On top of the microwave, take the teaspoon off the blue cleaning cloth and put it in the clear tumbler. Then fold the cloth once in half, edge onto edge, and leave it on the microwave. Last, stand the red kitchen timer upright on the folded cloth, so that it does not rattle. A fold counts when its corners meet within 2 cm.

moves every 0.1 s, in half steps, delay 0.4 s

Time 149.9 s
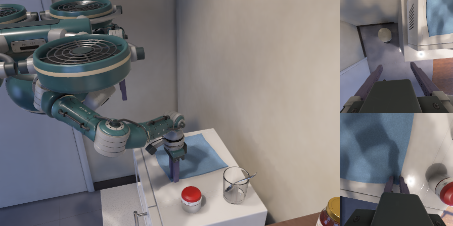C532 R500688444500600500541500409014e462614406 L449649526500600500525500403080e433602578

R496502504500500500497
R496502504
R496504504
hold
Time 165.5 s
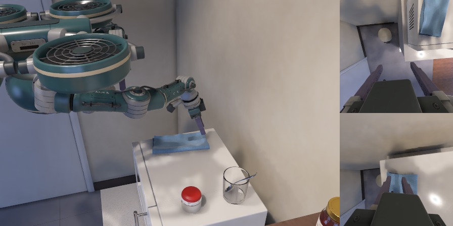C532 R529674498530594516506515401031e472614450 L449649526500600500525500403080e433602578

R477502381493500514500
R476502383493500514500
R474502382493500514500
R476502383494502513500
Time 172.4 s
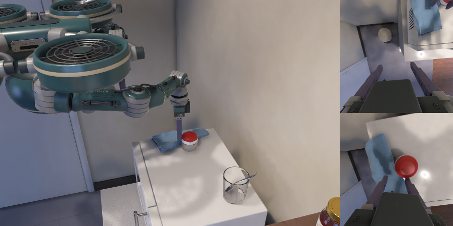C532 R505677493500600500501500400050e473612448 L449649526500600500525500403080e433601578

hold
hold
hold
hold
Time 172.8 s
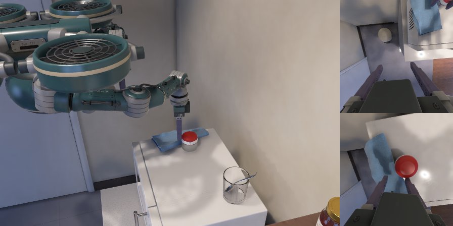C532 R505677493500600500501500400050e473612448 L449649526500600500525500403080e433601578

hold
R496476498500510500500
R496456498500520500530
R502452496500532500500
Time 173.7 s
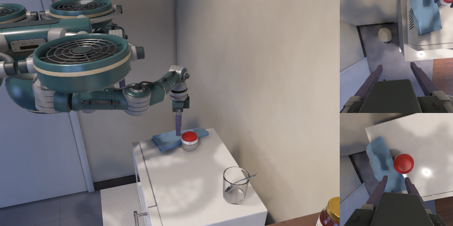C532 R505671493500600500490500401050e474610447 L449649526500600500525500403080e433601578

R519502489500542500500
R519500489500542500500
R519500489500542500500
R518500491500542500500
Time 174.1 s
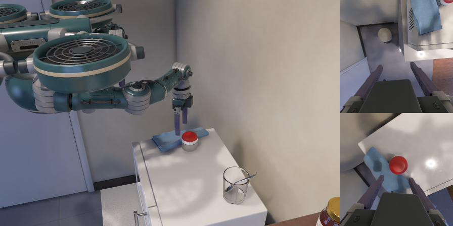C532 R508669491500600500462500407076e474609447 L449649526500600500525500403080e433601578

R518500491500540500500
R517500493500536500500
R514500494499528497500
R509502496499520497500
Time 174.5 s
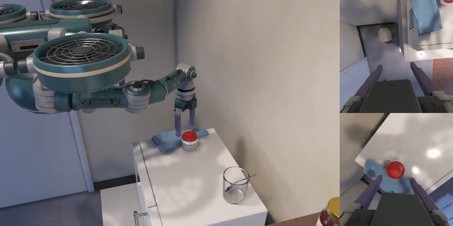C532 R512669489500600500438500422080e473609449 L449649526500600500525500403080e433601578

R505500498500512500500
hold
R500500500500500500500
hold
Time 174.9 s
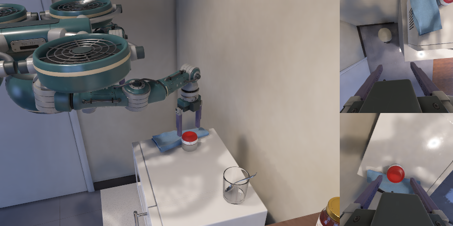C532 R515669487500600500421500439080e473608451 L449649526500600500525500403080e433601578

hold
hold
R500522500
R500544500
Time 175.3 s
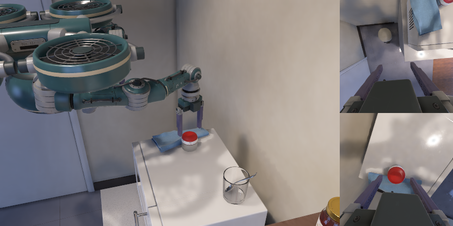C532 R515669487500600500417500444080e473608451 L449649526500600500525500403080e433601578

R499564502
R500566500
R500560500
R501546498
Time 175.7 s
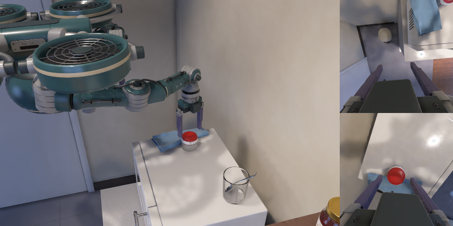C532 R515672487500600500418500443080e473609451 L449649526500600500525500403080e433601578

R502526501
hold
hold
hold
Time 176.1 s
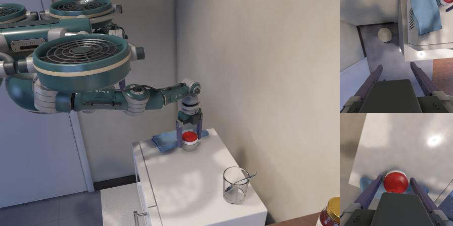C532 R515683487500600500418500443080e471615454 L449649526500600500525500403080e433601578

R500500500500500500468
hold
hold
hold
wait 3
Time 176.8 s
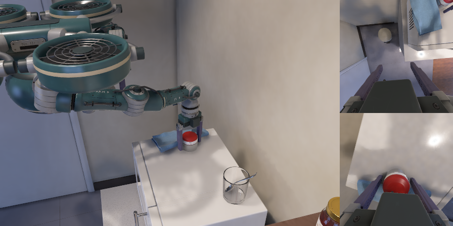C532 R516686487500600500418500443080e471616456 L449649526500600500525500403080e433601578

hold
hold
hold
R498486481
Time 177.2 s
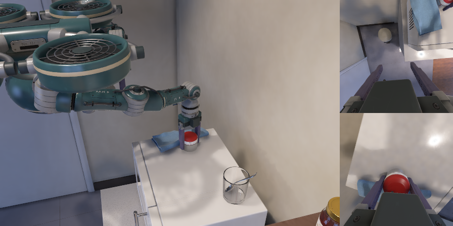C532 R516686487500600500418500443062e471616456 L449649526500600500525500403080e433601578

R498476459e516488432
R498474432
R494482419
R492492409
R494498405
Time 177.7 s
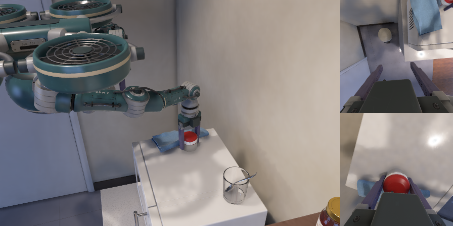C532 R515684485500600500418500443061e471616454 L449649526500600500525500403080e433601578

R495502412
R497502422
R497506443
R497512456
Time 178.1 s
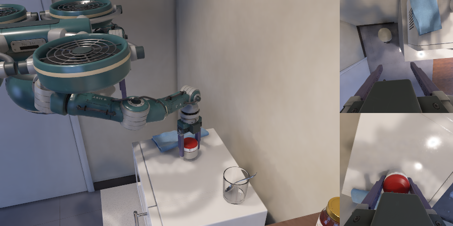C532 R514682469500600500418500443061e473615435 L449649526500600500525500403080e433602578

R497518470
R498518477
R500512487
hold
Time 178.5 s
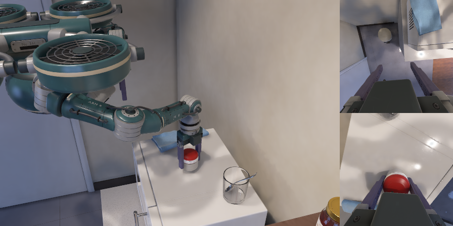C532 R514683456500600500418500443061e470615423 L449649526500600500525500403080e433602578

hold
hold
hold
R500500500500500500519
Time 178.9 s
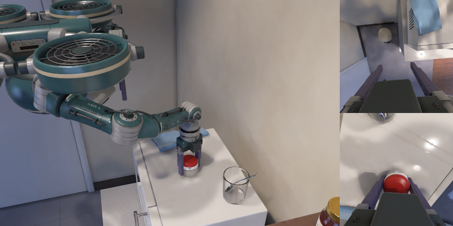C532 R513686452500600500418500443061e469616420 L449649526500600500525500403080e433602578

hold
hold
hold
hold
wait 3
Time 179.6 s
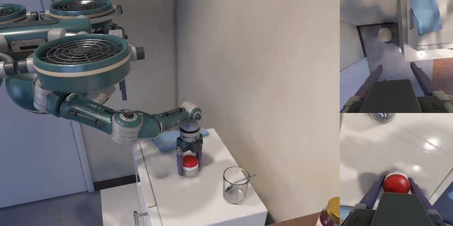C532 R513686452500600500418500443071e469616420 L449649526500600500525500403080e433602578

R500496500
R500474500500494500500
R501446503500486500500
R503418508501474498500
R502412519501462498500e504456496
R502436546504448496500
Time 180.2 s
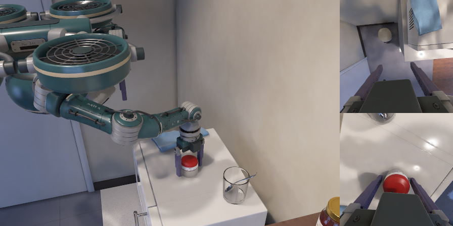C532 R513685452500600500418500443080e469616420 L449649526500600500525500403080e433602578

R505472570505438494500
R503496587507432490500
R506500590507430490460
R504504589507430490460
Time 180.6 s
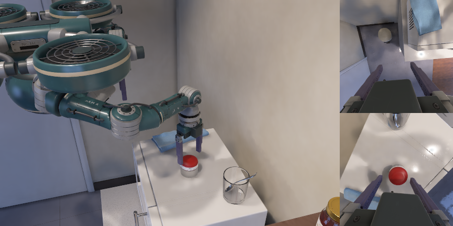C532 R514670454502600500430501428080e470610418 L449649526500600500525500403080e433602578

R504508589507430490460
R504514585507430490500
R503520582507430490460
R503522578506434492461
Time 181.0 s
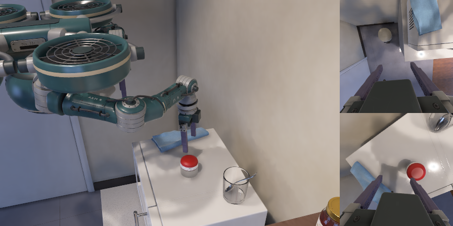C532 R515669470506600507470508405080e472609425 L449649526500600500525500403080e433601578

R503522571504440491500
R503516555504454493500
R501512538503466495500
R501506521502482496500
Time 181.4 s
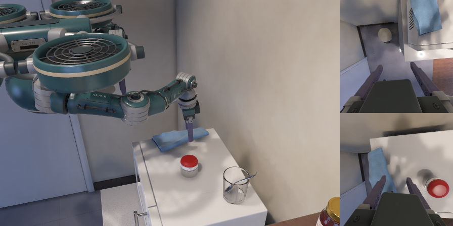C532 R515672487507599514517513402053e473611436 L449649526500600500525500403080e433601578

hold
hold
hold
R500522500
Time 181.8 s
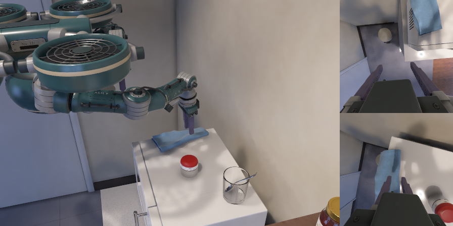C532 R515675497506598518545514412028e473613446 L449649526500600500525500403080e433601578

R500542500
R500552500
R500542500
R500530500
R500522500
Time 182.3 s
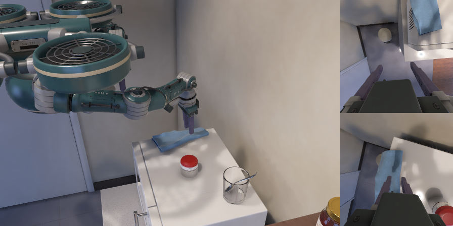C532 R516676497506598518546514412028e473613447 L449649526500600500525500403080e433601578

R500516500
R500514500500500500495
R499510502
R498504504500500500492
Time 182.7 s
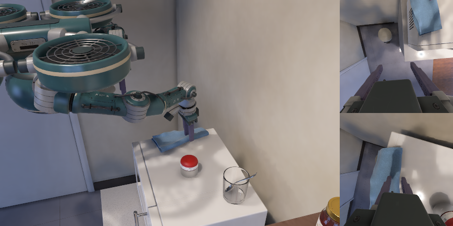C532 R515684497506598518546514412028e472617449 L449649526500600500525500403080e433601578

R498500504
R497500505
R498500504500500500492
R497500505
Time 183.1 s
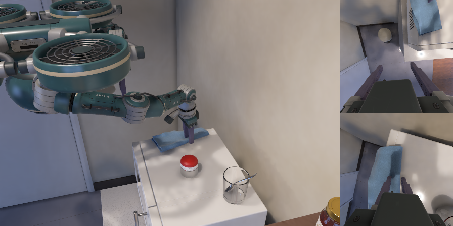C532 R515687497506598518546514412028e471619449 L449649526500600500525500403080e433601578

R498500504500500500495
R497500505
R498500504500500500497
R497500505
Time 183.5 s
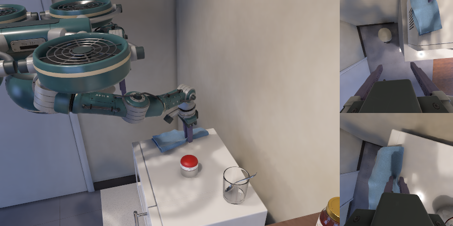C532 R515687498506598518546514412013e471619450 L449649526500600500525500403080e433601578

hold
hold
R500500500500500500497
hold
